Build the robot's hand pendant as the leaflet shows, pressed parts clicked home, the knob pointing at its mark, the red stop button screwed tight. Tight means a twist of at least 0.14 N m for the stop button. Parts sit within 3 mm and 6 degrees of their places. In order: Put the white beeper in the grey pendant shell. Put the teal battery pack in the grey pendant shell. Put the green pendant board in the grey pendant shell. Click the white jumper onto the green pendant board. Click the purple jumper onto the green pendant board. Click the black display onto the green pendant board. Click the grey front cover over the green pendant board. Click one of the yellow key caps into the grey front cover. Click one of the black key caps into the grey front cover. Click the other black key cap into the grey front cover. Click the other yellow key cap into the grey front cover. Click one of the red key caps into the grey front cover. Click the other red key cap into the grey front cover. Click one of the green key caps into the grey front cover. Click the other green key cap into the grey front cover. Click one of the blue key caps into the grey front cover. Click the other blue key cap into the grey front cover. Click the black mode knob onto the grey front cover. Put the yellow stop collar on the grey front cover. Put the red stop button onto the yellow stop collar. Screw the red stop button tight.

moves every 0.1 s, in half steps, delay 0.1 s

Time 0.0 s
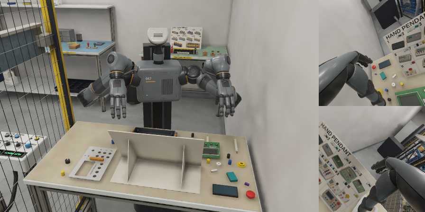C527 R456632502500600500508500400096t517487622i529606624m506607625r482607621e400646564 L571640515499600500491500600096t517513622i529394623m506393625r482393621e604661584

hold
Lm500502500
Lm500519499r501511502
Lm500544486r504542495
Li500501500m500555464r505563468
Lm500540458r503550450
Lm500517470r501522458
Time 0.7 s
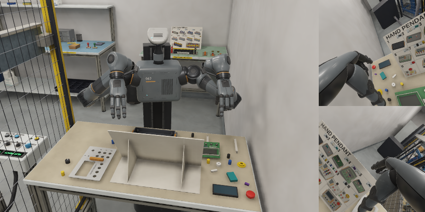C527 R456632502500600500508500400096t517487622i529606624m506607625r482607621e400646564 L571640515499600500491500600075t517513622i529395624m506447599r487450602e604661584

hold
Lm500501494r500501493
Lt500498501i500502501m500500495r500500495
L500506500500502500500t500499501i500501501m500500497r500499496
L501514498500504500500t500499500i500502501e510502513
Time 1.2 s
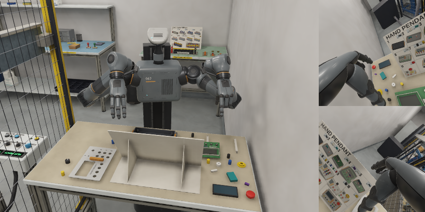C527 R456632502500600500508500400096t517487622i529606624m506607625r482607621e400646564 L571640515499600499491500600070t517512622i529396624m506456576r487461568e604661584

L501532492500508500500i500504501e525500528
L503552488500514500500t500494502i499509502m500500499r500500499e535500544
L504566486500516500500t500495502i500502500m500501500e538500554
L505570485499518502500t500494501i500503499e532502551
L505574483499518502500i500502499
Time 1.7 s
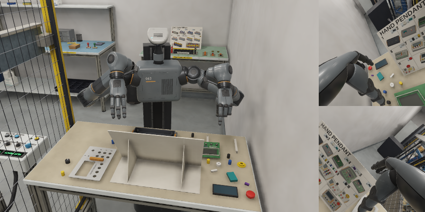C527 R456632502500600500508500400096t517487622i529606624m506607625r482607621e400646564 L571652512500600500502500600061t517507624i528402625m506456575r487460566e611661593

L505576483500518500500t500496500i500505500r500500501
L504574480500518500500t500496500i500506500m500499500
L504572480500518500500t500495500i500506500
L505568483498518499500t500491500i500505500
L503566484497518501500t499491500i499505500
